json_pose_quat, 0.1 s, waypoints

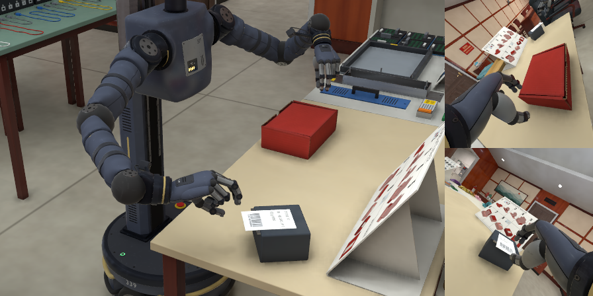R 575 -584 919, 57 41 -71, 57 42 70, 31, tips 15 24 124, 24 69 125, 7 70 125, -10 40 66, -21 39 59. L 496 181 933, 15 -21 -97, -56 79 -26, 56, tips 15 -11 125, 24 -82 125, 6 -82 126, -10 -40 66, -22 -39 60. Base. Camera 1098 -1535 1624, -44 77 -46, 87 50 1
{"right": {"position": [0.575, -0.584, 0.919], "rotation": [0.176, 0.419, 0.824, 0.338], "gripper": 0.031, "thumb": [0.015, 0.024, 0.124], "index": [0.024, 0.069, 0.125], "middle": [0.007, 0.070, 0.125], "ring": [-0.010, 0.040, 0.066], "little": [-0.021, 0.039, 0.059]}, "left": {"position": [0.496, 0.181, 0.933], "rotation": [0.040, -0.302, 0.944, -0.122], "gripper": 0.056, "thumb": [0.015, -0.011, 0.125], "index": [0.024, -0.082, 0.125], "middle": [0.006, -0.082, 0.126], "ring": [-0.010, -0.040, 0.066], "little": [-0.022, -0.039, 0.060]}, "base": [0.000, 0.000, 0.000]}

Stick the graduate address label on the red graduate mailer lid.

{"right": {"position": [0.594, -0.571, 0.883], "rotation": [0.225, 0.395, 0.775, 0.439], "index": [0.024, 0.070, 0.125], "middle": [0.007, 0.070, 0.126], "ring": [-0.010, 0.040, 0.067]}, "left": {"position": [0.496, 0.181, 0.932], "rotation": [0.041, -0.305, 0.944, -0.123], "gripper": 0.057, "little": [-0.021, -0.039, 0.059]}, "base": [0.000, 0.000, 0.001]}
